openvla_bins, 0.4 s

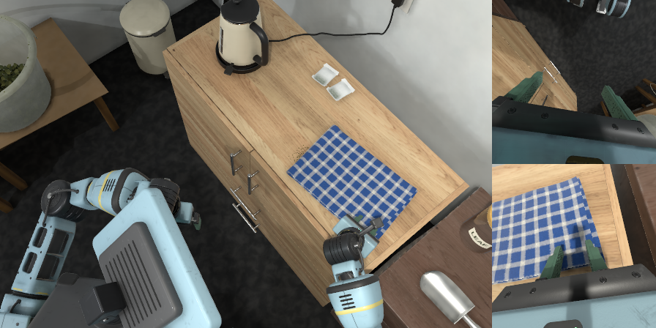R 341 174 1252, 51 -17 84, 70 64 -30, 42. L -190 160 1200, 2 40 92, -99 -10 6, 110. Camera 1767, -2 -40 -92

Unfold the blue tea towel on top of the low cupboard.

128 129 131 128 128 128 97 128 128 128 128 128 128 255
